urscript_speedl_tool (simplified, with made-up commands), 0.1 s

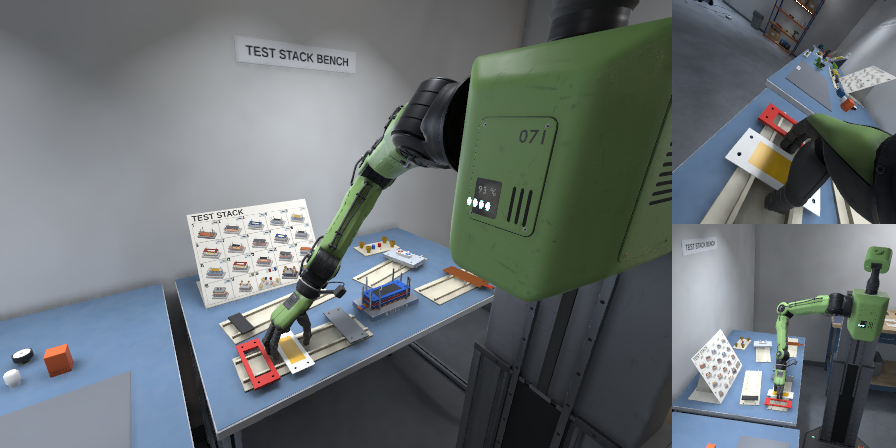R -109 536 620, 0 100 0, -85 0 -53, 68, tips 15 5 125, 23 89 126, 6 88 126, -10 40 66. Base. Camera 559, 0 32 95, 100 -1 0

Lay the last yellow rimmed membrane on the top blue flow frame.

speedl(in_tool([0.000, 0.000, 0.000, 0.00, 0.00, 0.00]), a=5)
rq_move(73)
set_thumb([0.000, 0.000, 0.000])
set_index([0.000, 0.000, 0.000])
set_middle([0.000, 0.000, 0.000])
set_ring([0.000, 0.000, 0.000])
set_base([0.000, 0.000, 0.00])
